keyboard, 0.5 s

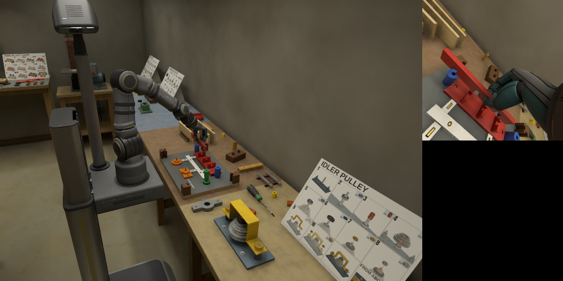R -44 623 1335, 1 100 1, 89 -1 45, 5, tips 13 28 104, 17 46 105, 4 46 105. Base. Camera 765, 1 42 91, 100 -2 0

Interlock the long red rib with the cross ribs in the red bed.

> d26 f16 s30 x5 thumb -1 0 0
